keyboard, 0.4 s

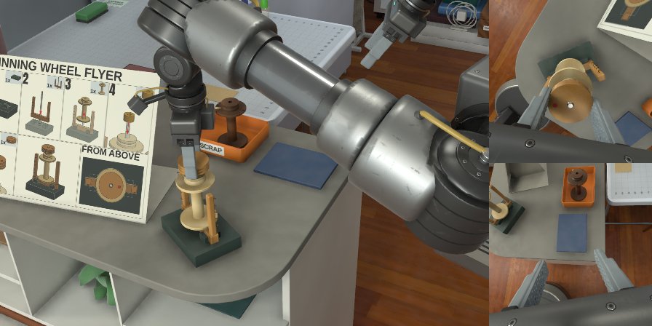R 217 610 1211, -53 84 13, 24 0 97, 66. L -124 715 1015, 0 100 0, 5 0 100, 53. Camera 898, -3 58 81, 100 4 0

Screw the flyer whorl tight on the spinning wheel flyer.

L> w1 z15
